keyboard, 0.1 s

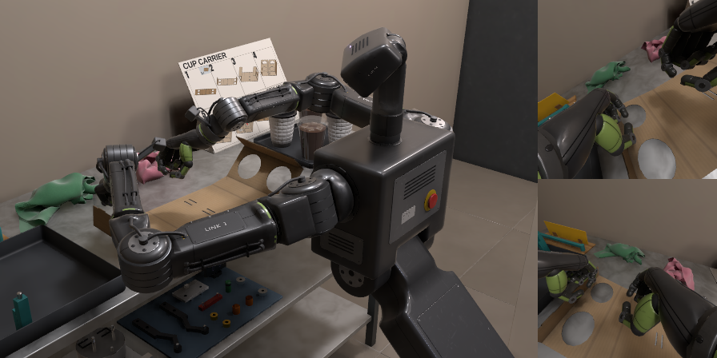R -244 701 1442, -34 87 -35, -75 -3 66, 2, tips 17 34 106, 18 60 108, 6 43 75, -10 40 66, -21 39 59. L -323 744 1367, 19 96 19, 63 3 -77, 3, tips 17 -34 107, 18 -61 108, 6 -44 74, -10 -40 66, -22 -39 59. Base. Camera 842, 0 44 90, 100 0 0

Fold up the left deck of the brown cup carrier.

R> a5 f21 s5 L> a12 f10 s12 k1 j1 x1
